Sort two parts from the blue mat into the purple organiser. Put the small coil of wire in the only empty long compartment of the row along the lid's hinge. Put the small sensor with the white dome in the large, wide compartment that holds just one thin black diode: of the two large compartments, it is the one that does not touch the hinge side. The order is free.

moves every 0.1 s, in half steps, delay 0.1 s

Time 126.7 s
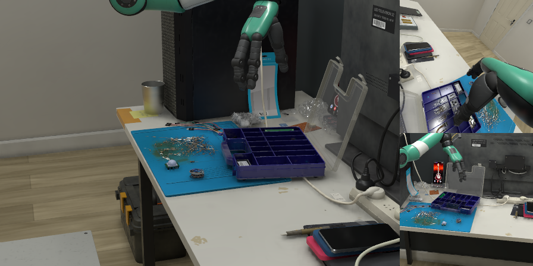C521 R537606625515599496434507425119t521486652i530630654m506630655

hold
Ri499500500m500498500
Ri497500500m500476498
Ri494500500m501446482
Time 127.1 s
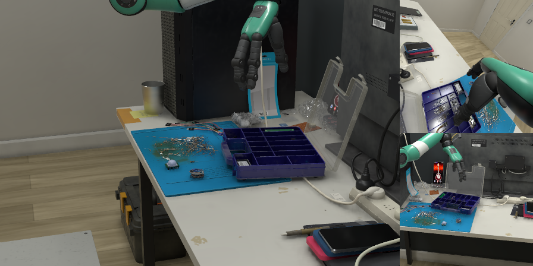C521 R537606625515599496434507425119t521486652i529630654m506628654

Ri493500499m502434454
Rm502453449
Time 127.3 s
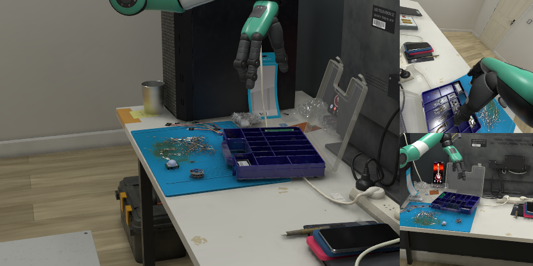C521 R537606625515599496434507425101t521486652i525629653m506587644

Rm502480464
hold
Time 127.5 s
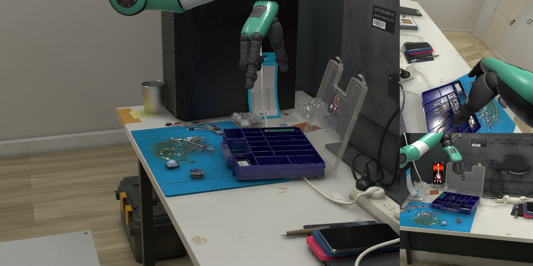C521 R537606625515599496434507425084t521486652i522626654m508556606

Rm500498492
Ri499499500m500500494
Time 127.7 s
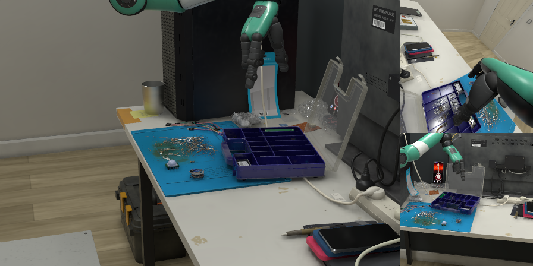C521 R537606625515599496434507425083t521486652i522626654m508554598

R498500499t500506501i499494500
R494502499499498497500t500511501i500489500
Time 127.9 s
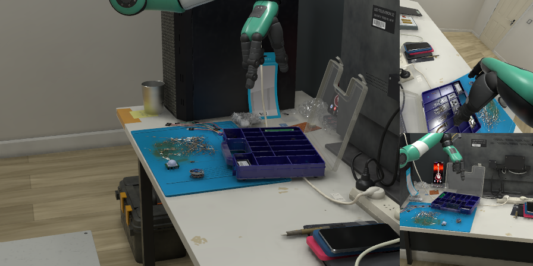C521 R537605625515599496434507425081t521487652i521623655m508554593

R483508498498492495500t500513501i500492499
R470516498496486489500t500513500
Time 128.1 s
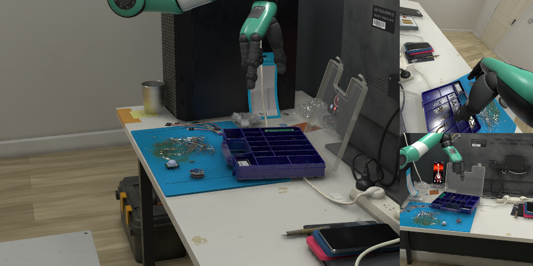C521 R536606624516599496435508424069t522495653i521614656m508554593

R459524497496480485500t500512500i500494499
R451530496498476481500t500512500i500489500
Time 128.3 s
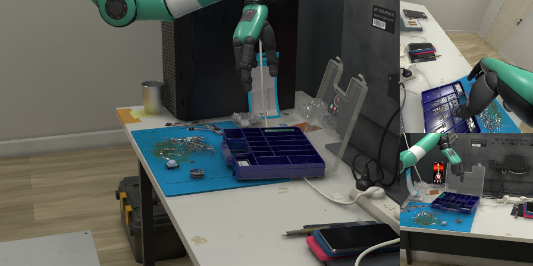C521 R532608624521598496441509420060t522503653i521612655m508554593

R447536494501474480500t500512500i500488500
R445538493502472479500t500511500i500488500
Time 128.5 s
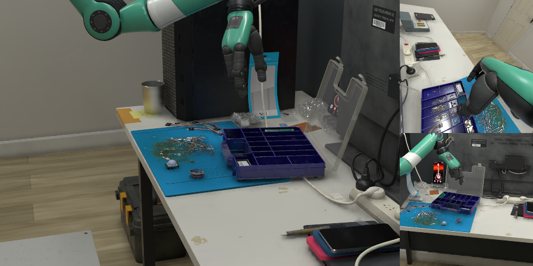C521 R526611624528596498450513415048t522510653i521604655m508554593

R446536491502472479500t500510500i501488500
R446536491502472479500t500509500i501489500
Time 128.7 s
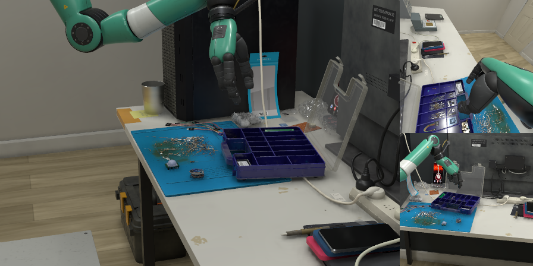C521 R521616623536593503461518410038t522517653i521597655m508554593

R447536494499474479500t500509500i500495500
R446536496497474483500t500499500
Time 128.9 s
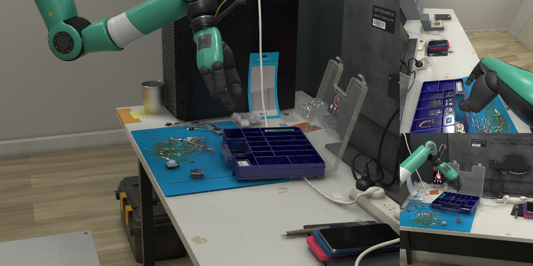C521 R515619622543590507472521406029t522523653i522590655m508554593

R447538494495476482500t500507499i501489499m500500498
R446538491495478482500t500501500i500498500m500500501
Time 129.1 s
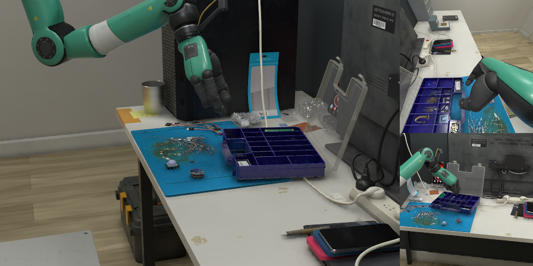C521 R510623622547587511483521404027t522524653i522589655m508554592

R447536494494478481500t500502500i500498500m500500501
R447536494494478481500t500501500i500504500
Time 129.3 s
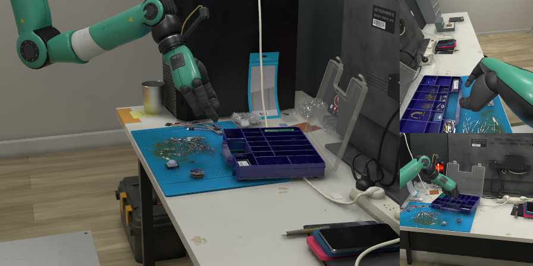C521 R504627621552584514493520402022t522527653i523585654m508554592

R446536496491480482500i500502500
R446538496491484482500
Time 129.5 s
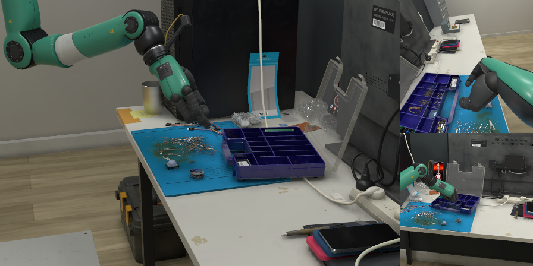C521 R498631621557581516503518402023t522527653i523586654m508554593

R446538496489486481500
R447538494487486480500
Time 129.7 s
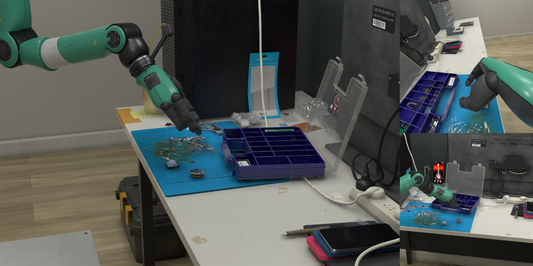C521 R492635620561578517510514401022t522528653i523587655m508554593

R449538495489486481500
R448538497491488482500
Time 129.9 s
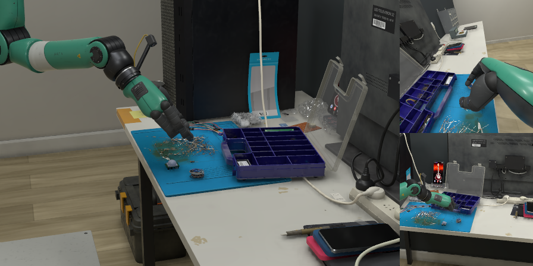C521 R487639620565574517517508402022t522528653i523587655m508554593

R451534496494488481500
R458526495495490482500
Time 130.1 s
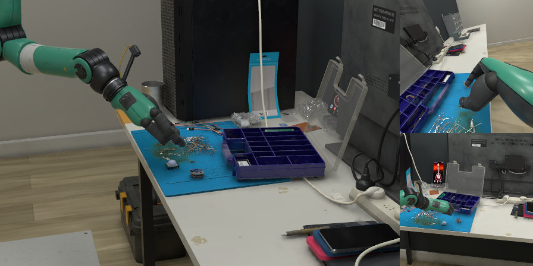C521 R481643619569570519522504403022t522528653i523587655m508554593

R470518494496492489500
R483508498498496495500
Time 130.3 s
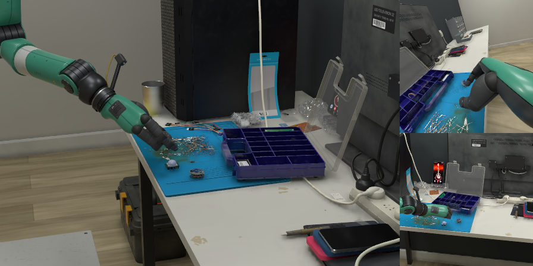C521 R477645619573566520526501403022t522528653i523587655m508554593

R493504501
hold
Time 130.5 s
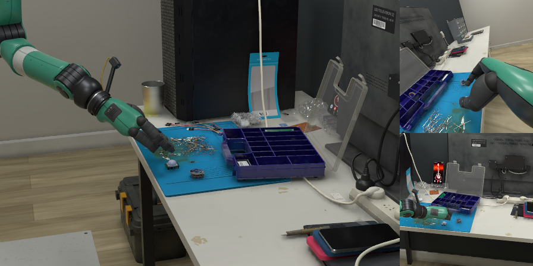C521 R476646619573565521527500404022t522528653i523587655m508554593

hold
hold
R501504498
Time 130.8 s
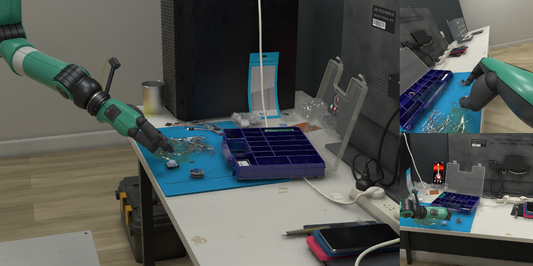C521 R476646619573565520527500404022t522528653i523587655m508554593

R503510499501498498500t500502500i500498500
R504524502t500501500i500499500
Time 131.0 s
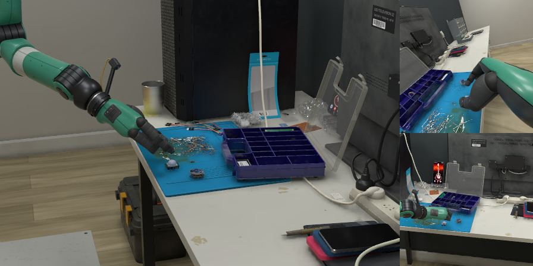C521 R476647618574564521527500404022t522528653i523587655m508554593

R505538503t500505499i500495499m500500498
R510544503t500503500i500498500m500501500
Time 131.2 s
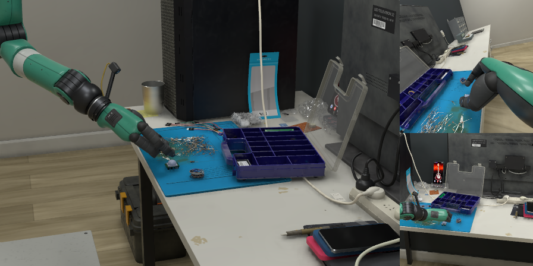C521 R476650619574564521528500404020t522529653i523586655m508554593

R510542503t500502500i500498500m500500499
R507528504t500499501i500501501m500500501
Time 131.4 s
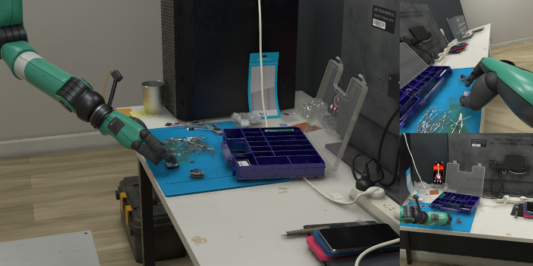C521 R478655619574564522528500404017t522532653i523584654m509555592

R504514502t499503501i500497501
Ri500496500
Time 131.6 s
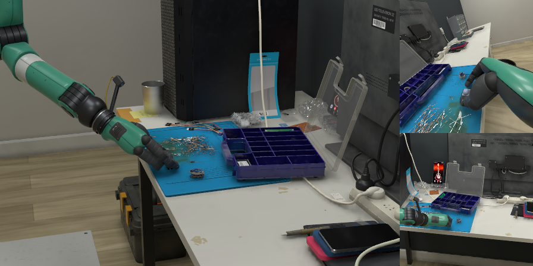C521 R478658619574564522528500404018t522531653i523585655m509554592

Rt500505500i501494500
Rt500506500i501493500
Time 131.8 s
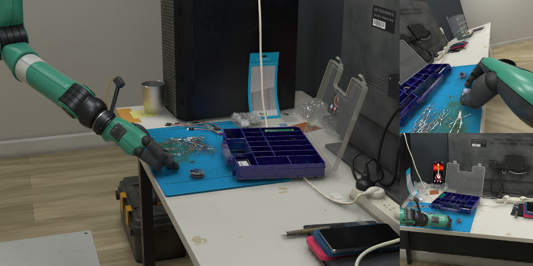C521 R478658619574564521528500404013t521534654i523581655m509554593

Rt500506500
Rt500505500i501494500
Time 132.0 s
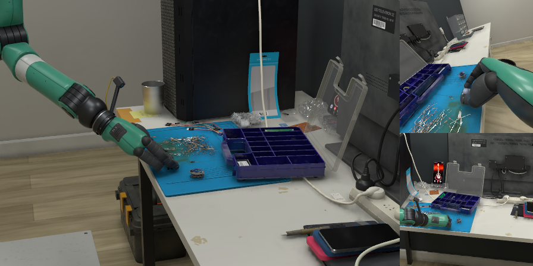C521 R478658619574564521528500404008t522537654i524577655m509554593

Rt500502499i500497499
Rt500505498i501493498m500500498
Rt500508497i501491497m500499496
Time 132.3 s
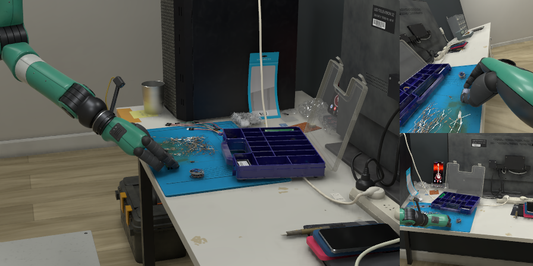C521 R478658619574564521528500404007t522538654i524576655m509554593

Rt500509497
Rt500510498i501491498m500500496
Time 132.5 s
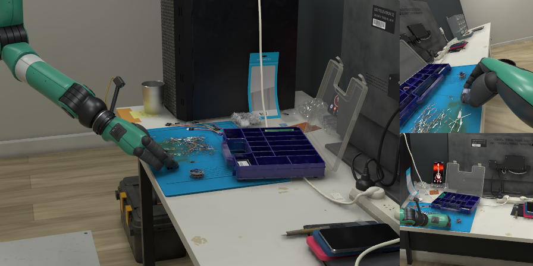C521 R478658619574564521528500404005t522539653i524575655m509554590

R500498500t501510498m500500496
R500492500i501491497m500500496
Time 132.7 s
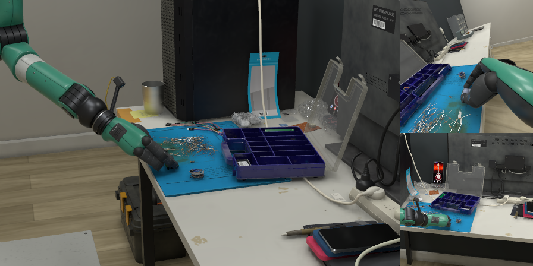C521 R478658619574564521528500404005t521539653i524575655m509554588

R501486498i501490497m500500496
R505472498499498502500m500500496
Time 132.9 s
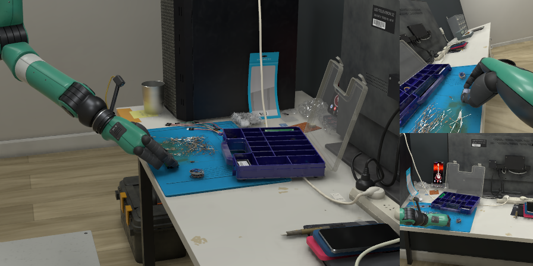C521 R478657619574564521528500404005t521539653i524575655m509554585

R513458497498494504500m500500496
R530448493498488508500
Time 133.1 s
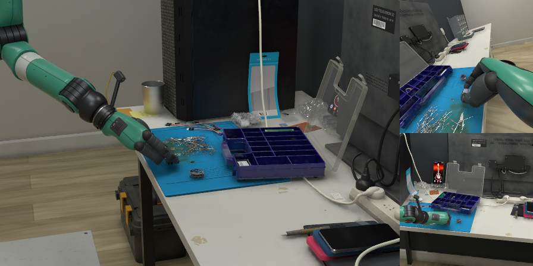C521 R479653619573565522529500404005t521539653i524575655m509554582

R546448487496482512500m500501497
R562458484496476513500
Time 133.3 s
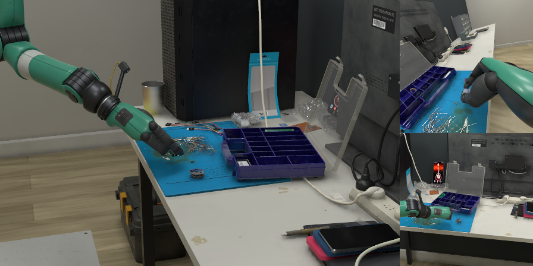C521 R483648618569568525534500406005t521539653i524575655m509554581

R572470482493472514500
R574482481492470516500
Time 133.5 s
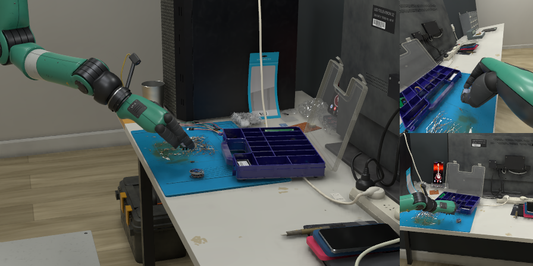C521 R490644617563572530543500410005t521539653i524575655m509555579

R573492483491470518500
R574496481489472517500
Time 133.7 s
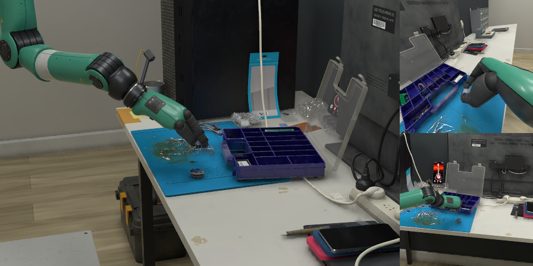C521 R498643615554577534553500415005t521539653i524575655m509555579

R573496483488472514500
R573496483487472513500
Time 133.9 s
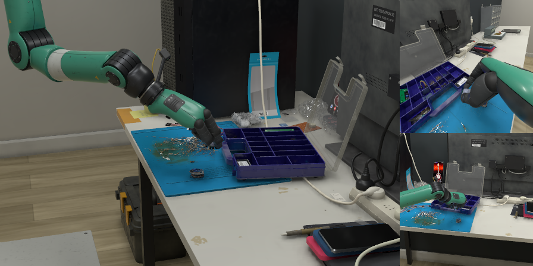C521 R506643613545581536562500422005t521539653i524575655m509555579

R573496483487472513500
R573496483488472512500
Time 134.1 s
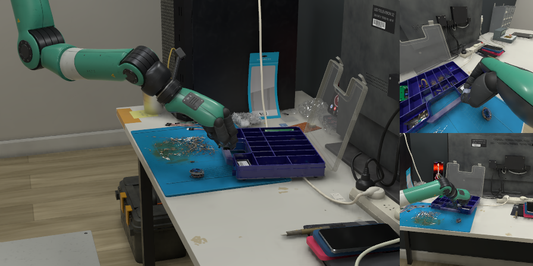C521 R514643611537585537570500429005t521539653i524575655m509555579

R572496485486472511500
R572498485484472510500
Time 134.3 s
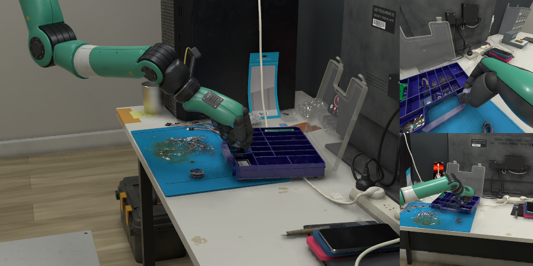C521 R522643609529589537578501437005t521539653i524575655m509555579

R571500484484472510500
R564504487485476508500
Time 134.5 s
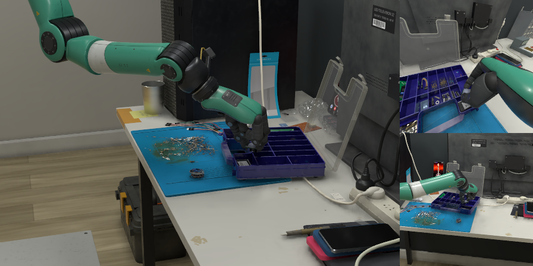C521 R529643608521592534585500447005t521539653i524575655m509555579

R552506490487480507500
R534506495491488504500
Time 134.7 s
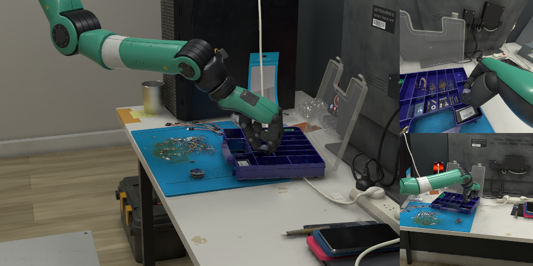C521 R536644606515594531589501455005t521539653i524575655m509555579

R518502495496494500500
hold
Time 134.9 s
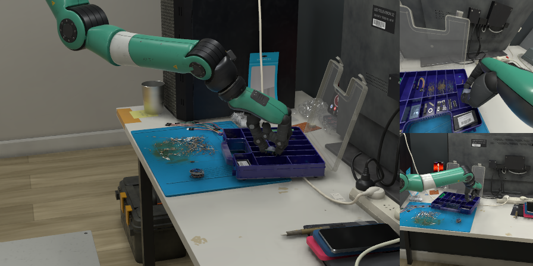C521 R539644606512595529591501458005t521539653i524575655m509555579

R500500500498500499500
R500500500
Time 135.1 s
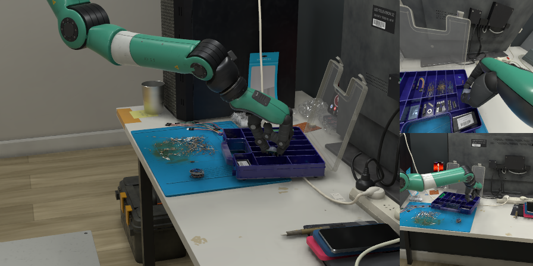C521 R539644605512595529591501459005t521539653i524575655m509555579

hold
hold
R500502500
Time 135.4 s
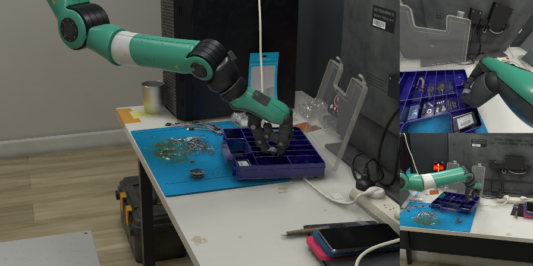C521 R539644605512595528591500459005t521539653i524575655m509555579

R500506500501502498500
R501512498
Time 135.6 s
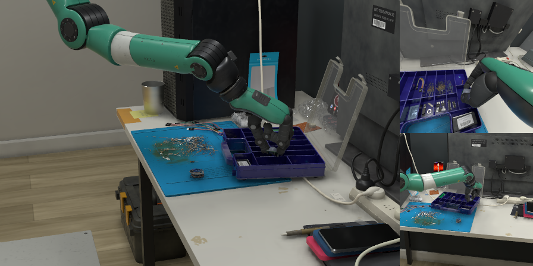C521 R539644605512595528591500459005t521539653i524575655m509555579

R500520500
R500526500
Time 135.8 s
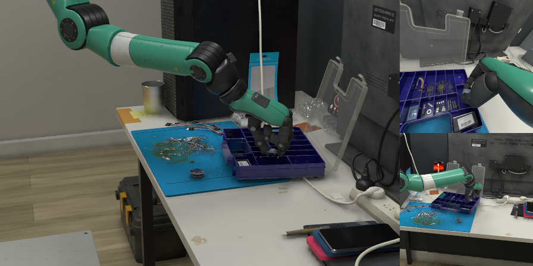C521 R540646605513595528591500458005t521539653i524575655m509555579

R500530500
R500528500
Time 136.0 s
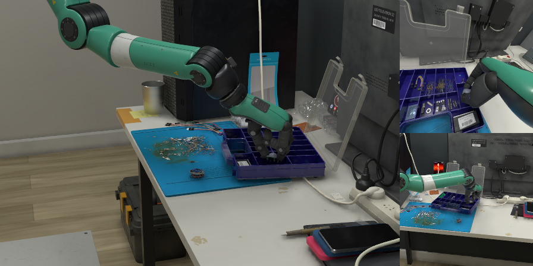C521 R540649605513595529591500458005t521539653i524575655m509555579

R500522500t501507498i501493498m500501500
R500514500t500502499i500498499m500501500
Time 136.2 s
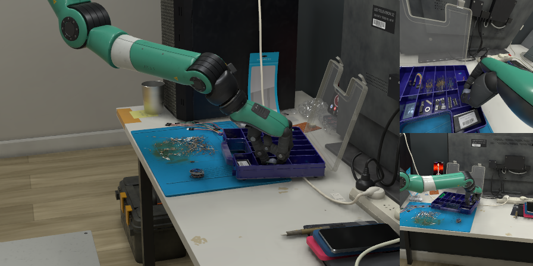C521 R540652605513595529591500458005t521539653i524575655m509555579

R500506500t500499500i500501500m500499500
Rt500499500i500501500m500499500
